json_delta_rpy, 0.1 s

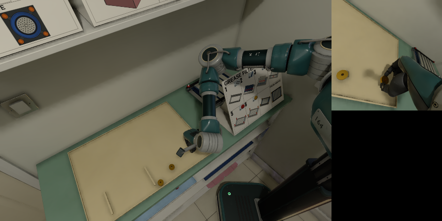R 438 -124 919, 0 0 -100, 41 -91 0, 11, tips 15 28 124, 15 64 125, 7 45 63, -10 42 56, -22 41 51. Base. Camera 479 274 1649, 8 -65 -76, -100 -4 -7

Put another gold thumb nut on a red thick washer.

{"arm": {"position": {"x": 2.9, "y": -18.1, "z": 3.1}, "grip": 0.00}}
